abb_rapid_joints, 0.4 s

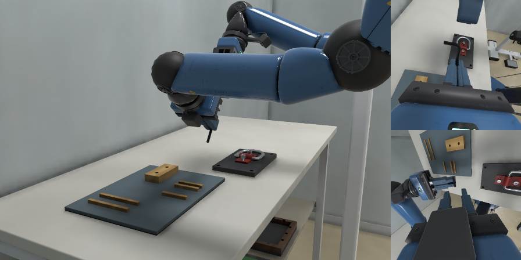R joints 0 23 90 37 -109 14, 565 -89 1056, 0 57 -82, 0 -82 -57, 28. L joints -7 23 68 54 -86 93, 568 -24 984, -2 -81 -58, -100 3 -1, 6. Torso joints 801. Camera 240 760 1159, 42 -88 -22, -91 -43 0
T_ROB_R: MoveAbsJ [0.0,23.5,89.9,37.0,-109.0,13.6], vmax, fine, tool0;
T_ROB_R: g_MoveTo 27.8;
T_ROB_L: MoveAbsJ [-6.7,23.1,67.6,54.4,-85.8,93.1], vmax, fine, tool0;
T_ROB_L: g_MoveTo 5.8;
Set_torso [801.1];

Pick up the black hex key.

T_ROB_R: MoveAbsJ [-1.0,22.9,88.6,36.9,-106.7,13.6], vmax, fine, tool0;
T_ROB_L: MoveAbsJ [-7.0,22.3,68.8,54.5,-84.8,94.7], vmax, fine, tool0;
T_ROB_L: g_MoveTo 0.0;
